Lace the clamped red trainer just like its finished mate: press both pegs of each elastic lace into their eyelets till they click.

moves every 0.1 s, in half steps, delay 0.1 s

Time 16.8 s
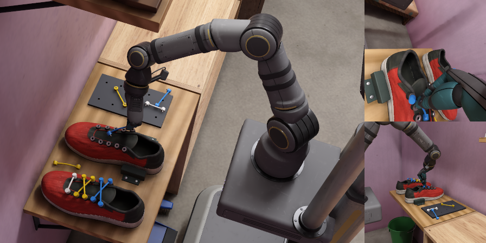C558 R505854465476596512505514401000t513535606i514544606m505537555e575764475

R500496496t500491499i498512501m500500505
R500490498500504500500t500491498i498514500m500500505
R500482500500508498500t500494499i499511500
R500478502500526496500i500503498
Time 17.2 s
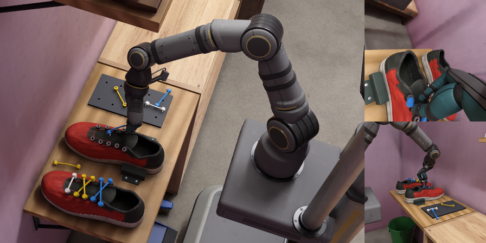C558 R505853464476596513504514401005t513527604i513552607m505537561e576764474

R500480504501550492500i500500499m500500501
R497486506501574488500t500500501
R497492508501590486500i500499500
R497496508499598484500t500501500
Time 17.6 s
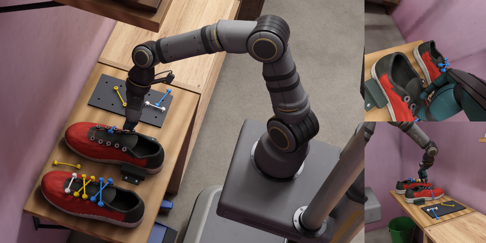C558 R505850465486597519476515404008t513525604i513554605m505537562e578761471

R497498510497600484500
R497498512495600486500
R497498512493600485500
R499498512491592489500
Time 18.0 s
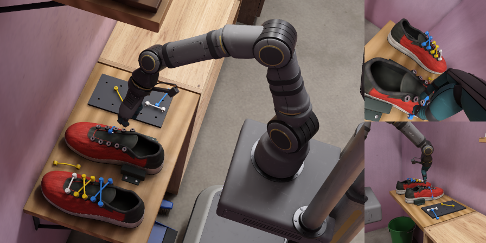C558 R504849466507598519429518432006t513526604i513553605m505537562e581757465

R499498510491580491500
R501498510495558493500
R499498506496534496500
hold
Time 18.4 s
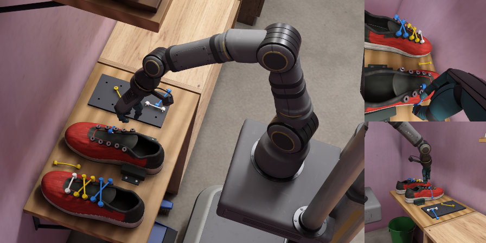C558 R504849467519598509407521468006t513526604i513553605m505537562e582756461

hold
hold
hold
hold
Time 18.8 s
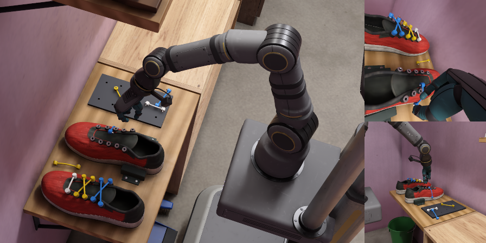C558 R504849467519598508406521471006t513526604i513553605m505537562e582756460

hold
hold
hold
hold
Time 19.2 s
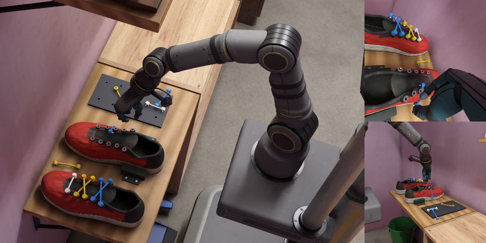C558 R504849467519598508407521471006t513526604i513553605m505537562e582756460

hold
hold
hold
hold
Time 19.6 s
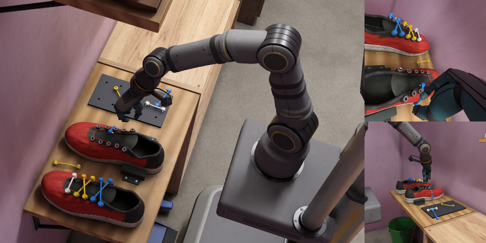C558 R504849467519598508407521471006t513526604i513553605m505537562e582756460

hold
hold
hold
hold
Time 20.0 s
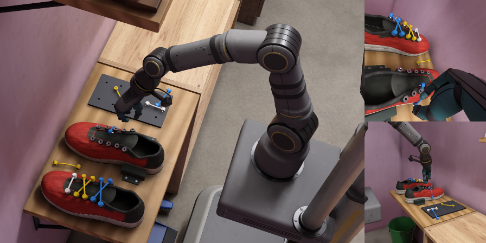C558 R504849467519598508407521471006t513526604i513553605m505537562e582756460

hold
hold
hold
hold
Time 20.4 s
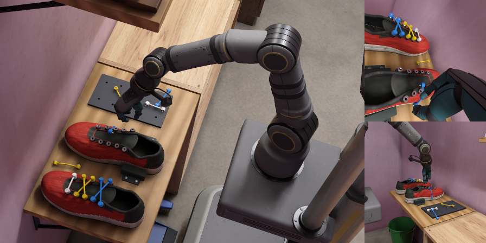C558 R504849467519598508407521471006t513526604i513553605m505537562e582756460

hold
hold
hold
hold
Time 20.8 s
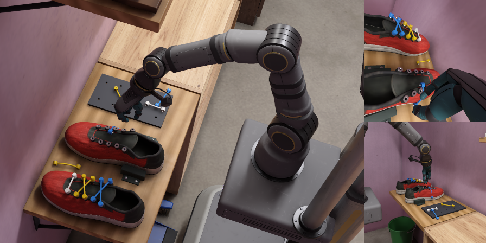C558 R504849467519598508407521471006t513526604i513553605m505537562e582756460

hold
hold
hold
hold
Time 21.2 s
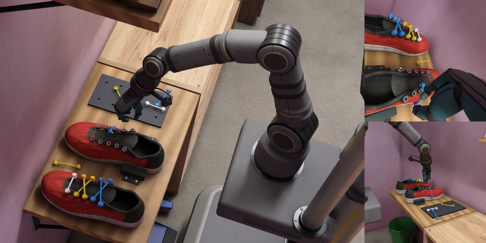C558 R504849467519598508407521471006t513526604i513553605m505537562e582756460

hold
hold
hold
hold
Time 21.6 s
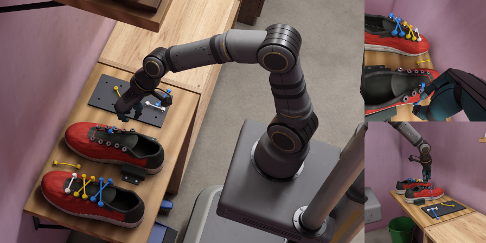C558 R504849467519598508407521471006t513526604i513553605m505537562e582756460

R488504501502518496500
R476510500503538488500
R460518498504562480500
R450522497502574476500
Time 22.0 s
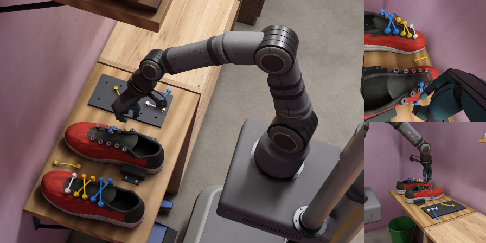C558 R501850467524597506405525483006t513526604i513553605m505537562e581756460

R452524498500572478500
R460524498499560484500
R476524500499540490500
R488522501
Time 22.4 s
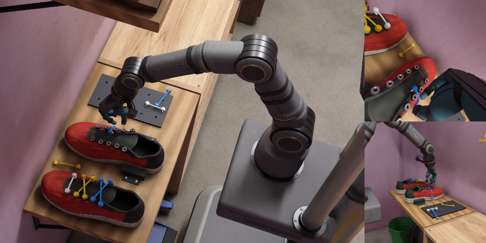C558 R494854467536593494409537520006t513526604i513553605m505537562e570761456

R496520500
R498516498
R499510492
R497506488
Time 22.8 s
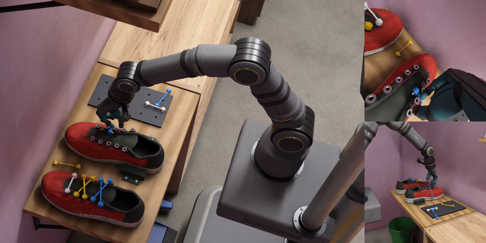C558 R492857466537593492411538525006t513526604i513553605m505537562e567763456

R495502484
R495500484
R496498482
R495498484
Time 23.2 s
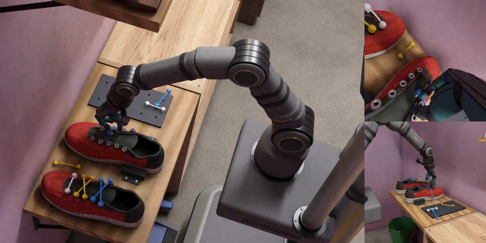C558 R492858464537593492411538525006t513526604i513553605m505537562e567763455

R497494486
R497488490502500502500
R496482496505502516500
R496478504509504531500
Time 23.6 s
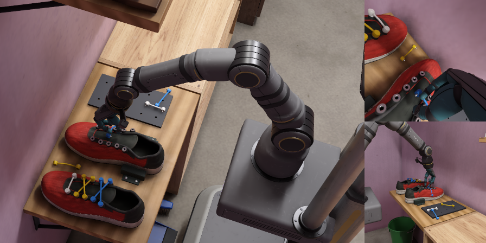C558 R491857461536593493410537525006t513526604i513553605m505537562e567763454

R495484508512506545500
R493488509514506547500
R495496506509504537500
hold
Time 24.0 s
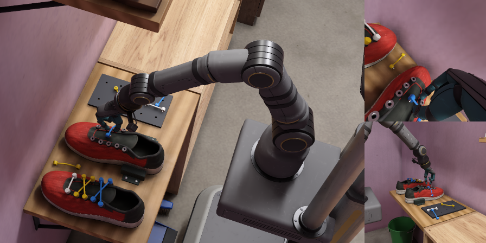C558 R489854462513599499405513530006t513526604i513553605m505537562e573759451

hold
hold
hold
hold
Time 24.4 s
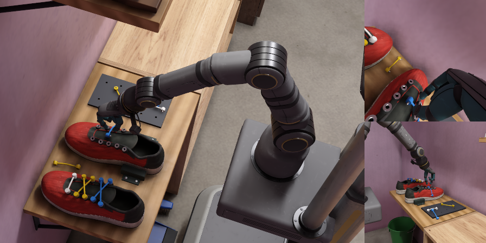C558 R489854463507600499405507530006t513526604i513553605m505537562e575758449

hold
hold
hold
hold
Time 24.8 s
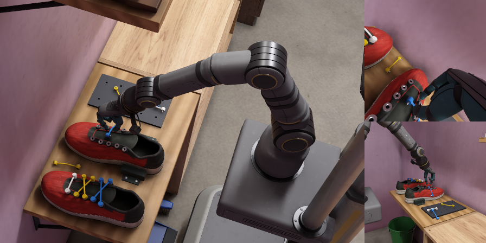C558 R489854463507600499405507530006t513526604i513553605m505537562e575758449

R500498500
hold
hold
hold
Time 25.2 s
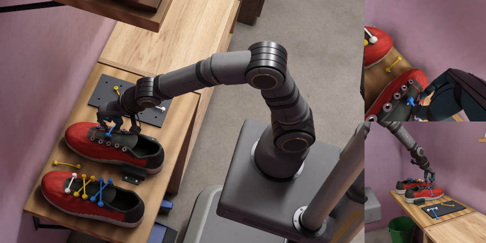C558 R489854462507600499405507530006t513526604i513553605m505537562e575758449

hold
R500500502
hold
hold
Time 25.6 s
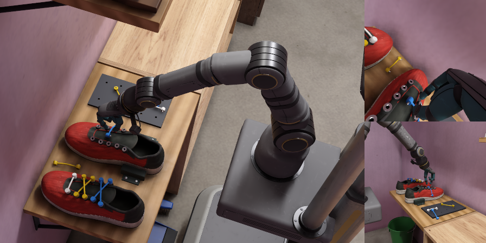C558 R489854463507600499405507530006t513526604i513553605m505537562e575758449

hold
hold
hold
hold
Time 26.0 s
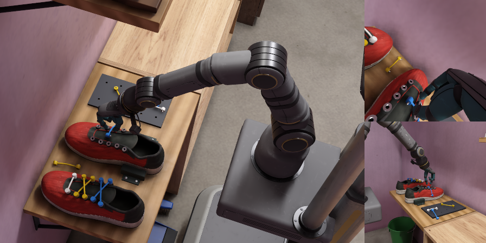C558 R489854463507600499405507530006t513526604i513553605m505537562e575758449

hold
hold
hold
hold
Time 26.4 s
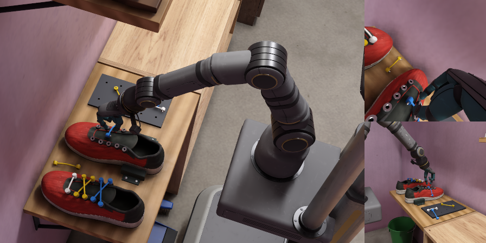C558 R489854463507600499405507530006t513526604i513553605m505537562e575758449

hold
hold
hold
hold
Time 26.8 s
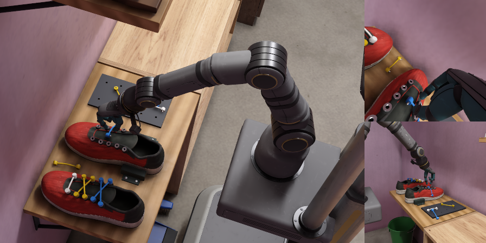C558 R489854463507600499405507530006t513526604i513553605m505537562e575758449

hold
hold
hold
hold
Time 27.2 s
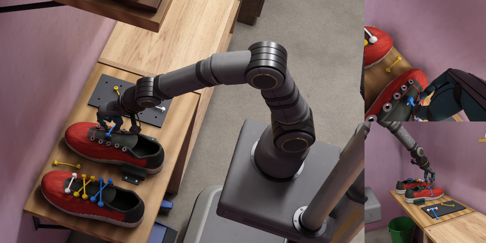C558 R489854463507600499405507530006t513526604i513553605m505537562e575758449

hold
hold
hold
hold
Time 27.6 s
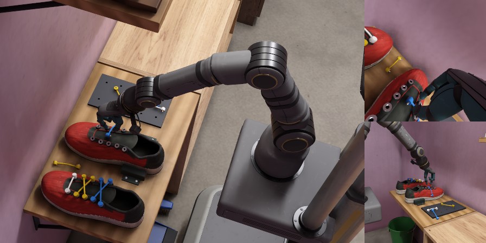C558 R489854463507600499405507530006t513526604i513553605m505537562e575758449

hold
hold
hold
hold
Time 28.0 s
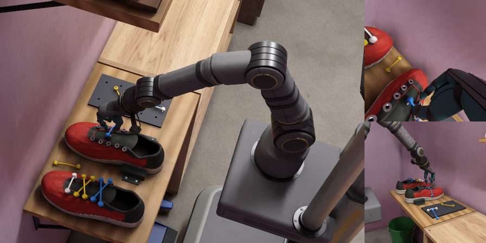C558 R489854463507600499405507530006t513526604i513553605m505537562e575758449

hold
hold
hold
hold
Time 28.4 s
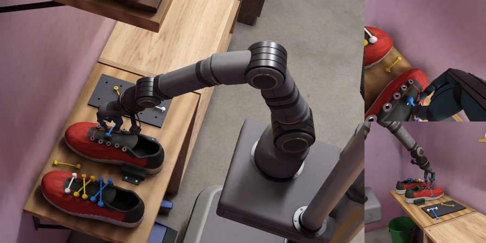C558 R489854463507600499405507530006t513526604i513553605m505537562e575758449

hold
hold
hold
R500510504499500494500t500502500i500498500
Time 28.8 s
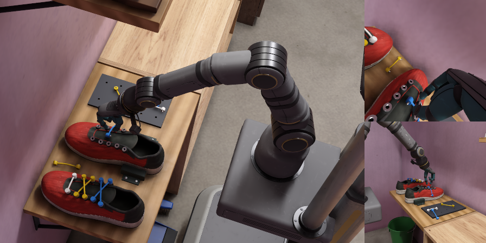C558 R489854463507600499405507530006t513526604i513553605m505537562e575758449

R497520508497502488500t500503499i500496499m500500499
R497526508497504488500t500501500i500498500m500499500
R497526508497504492500t500502500i500497500m500499500
R500524504t501505499i501495498m500500498
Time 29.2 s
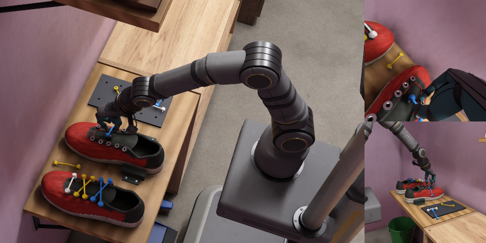C558 R489857463512599498406512531003t513528604i513550605m505537562e572759450

R500520504t500499500i500499500m500501500
R500514502t500499500i500502500
hold
Rm500500501
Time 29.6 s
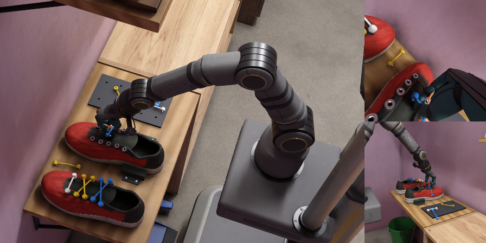C558 R489860464514599497406514532002t513528604i513549605m505537562e570761451

Rt500500501
hold
hold
hold
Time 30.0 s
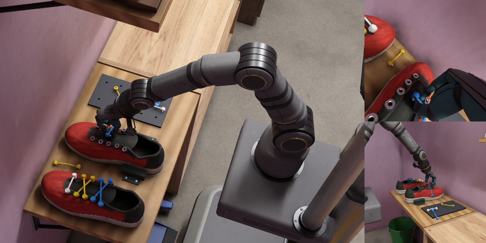C558 R489860464514599497406514532003t513528605i513550605m505537563e570761451

Rt500504500i500498501
Rt500506500i500497501
Ri500495500
Rt500506499i501493499
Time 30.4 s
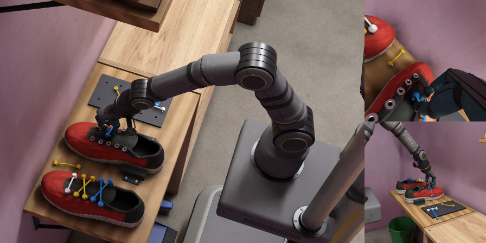C558 R489860464514599497406514532000t513532605i513549606m505537563e570761451

Rt500506500i501493499
hold
Rt500507499i501493498
Rt500507498
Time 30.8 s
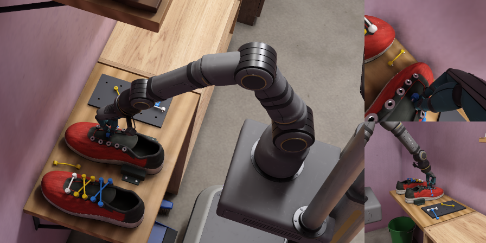C558 R489860464514599497406514532000t513534606i513547606m505537563e570761451

R500498502t500513496i502487496m500500497
R500484502500498500500
R501470506500494500500t500511497i502488496
R508456519502484502500t500509497i502490497m500500497
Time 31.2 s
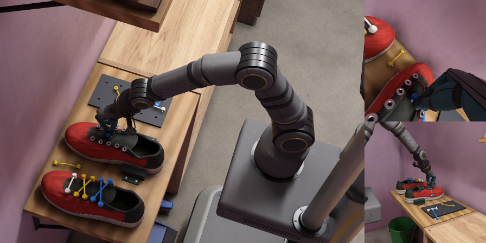C558 R489859464514599497406514531000t513534606i513546606m505537560e570761451

R513452531502470504500
R517448536501450506500t500509497m500500497
R515446530499432506500m500500499
R511448515499416506500
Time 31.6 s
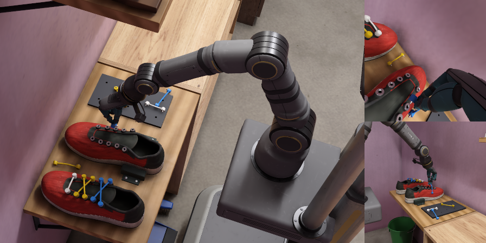C558 R491852468512599501402512513000t514534606i514546606m505537557e576758456

R506450503497406506500t500511497
R503454494497402506500i501490497
R503458494496408504500t500512496i501489496m500500499
R503466494498420504500t500513496i501488496
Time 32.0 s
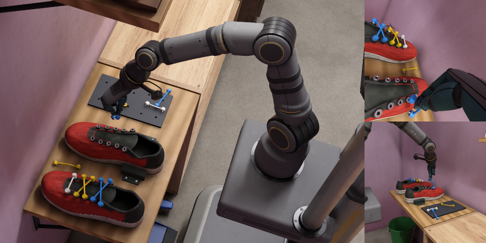C558 R493843468507600506408509461000t513534606i514546606m505537557e581758467

R502474496498440502500m500500498
R500484498498464500500
R500492498498484500500i502488496
Rm500500499
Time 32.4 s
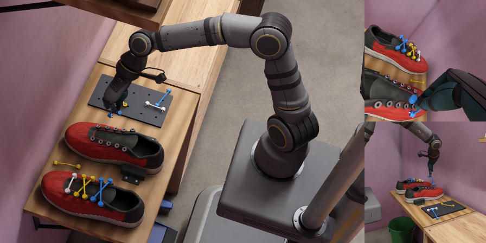C558 R494839467504600507426508433000t513534606i513546606m505537555e580761473

hold
hold
hold
R500498500500496500500
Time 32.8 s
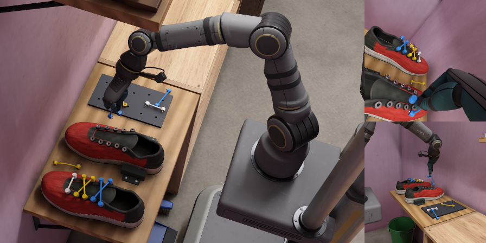C558 R494839467504600507426507433000t513534606i514546606m505537554e580761474

R498492496502482500500
R495484489506464503500
R492480481510440505500
R490482475511420509500
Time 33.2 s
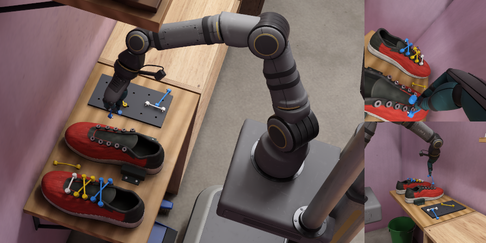C558 R494838467503600508432508427000t513534606i514546606m505537554e579762474

R492488473513406513500
R492496473511402515500
R492508473509404515500
R490522473507410515500
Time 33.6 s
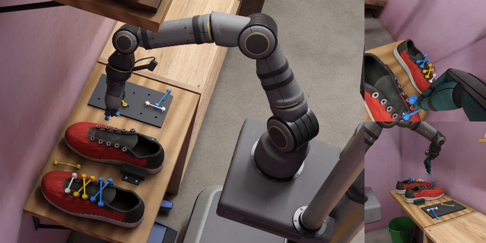C558 R493836463488598513482511402000t513534606i514546606m505537554e574766477

R494538479505434511500
R499550486501460506500
R505550494
R510544501500494502500
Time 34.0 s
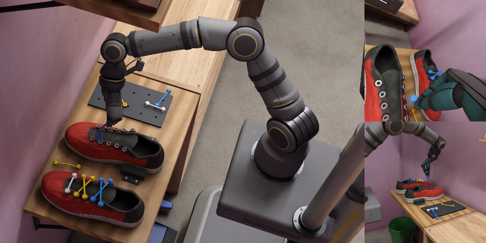C558 R492843460479597510517513402000t513534606i513546606m505537554e568772480

R519528508
R531514511
R537506513
R539504516
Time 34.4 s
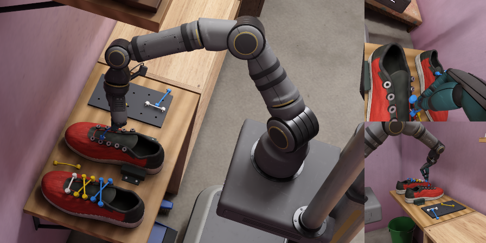C558 R496847461478597509518514403000t513534606i513546606m505537554e569772481

R537508513
R535512513
R533520511
R527524511
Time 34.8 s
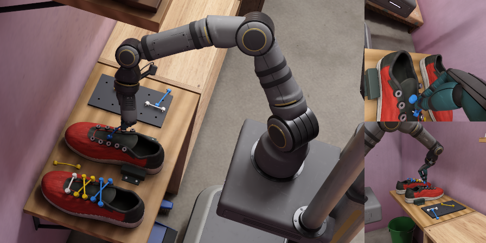C558 R502849463477597509518514403000t513534606i513546606m505537554e573769482

R517518508
hold
hold
hold
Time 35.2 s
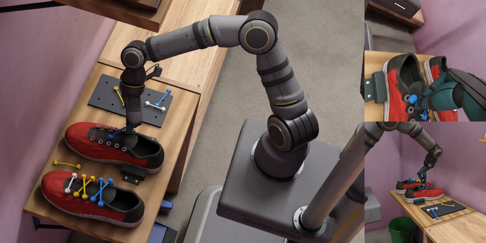C558 R505852464477597509518514403000t513534606i514546606m505537554e575769483

hold
R504500500
R506500503
R508500503
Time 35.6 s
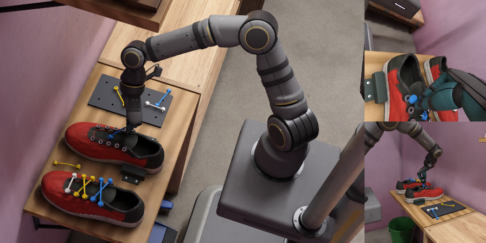C558 R505852464478597509518514403000t513534606i514546606m505537554e575769483

R508500503
R506500503
hold
hold
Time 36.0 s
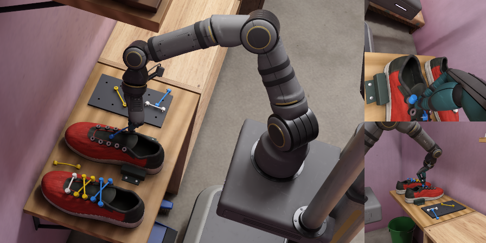C558 R506852464478597509518514403000t513534606i514546606m505537554e576768483

hold
hold
R500502496
R501504494
R501506494
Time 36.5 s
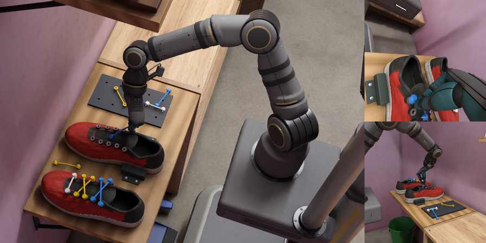C558 R506852464478597509518514403000t513534606i514546606m505537554e576768483

R500506500
hold
hold
hold
